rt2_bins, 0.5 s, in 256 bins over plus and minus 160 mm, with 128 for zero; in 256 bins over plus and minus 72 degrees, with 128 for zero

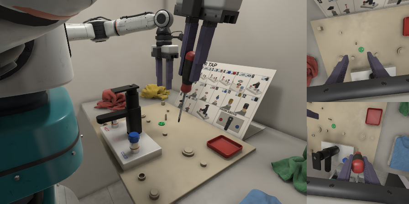R 395 -111 303, 0 21 -98, 0 -98 -21, 29. L 516 163 193, 1 0 -100, 0 -100 0, 58. Base. Camera 117 -397 382, 49 79 -36, 85 -53 -2

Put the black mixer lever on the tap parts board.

0 128 128 128 128 128 128 254 93 118 180 128 128 128 140 128 128 128
